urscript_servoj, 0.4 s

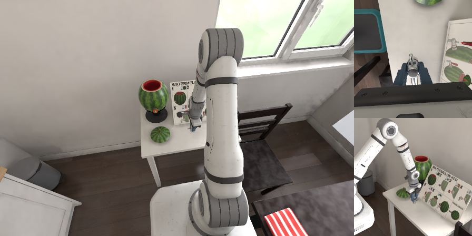R joints 7 39 121 -1 17 80, 511 -53 107, 4 -1 -100, 100 6 4, 25. Torso joints 609. Base. Head -10 50. Camera 0 137 837, 63 -11 -77, -17 -98 0
servoj([0.1159, 0.6866, 2.1076, -0.0093, 0.3019, 1.4011])
rq_move(197)
set_torso([0.609])
set_base([0.000, 0.000, 0.0000])
set_head([-0.1744, 0.8709])

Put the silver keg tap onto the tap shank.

servoj([0.0881, 0.5581, 2.1863, -0.0117, 0.2094, 0.9482])
rq_move(255)
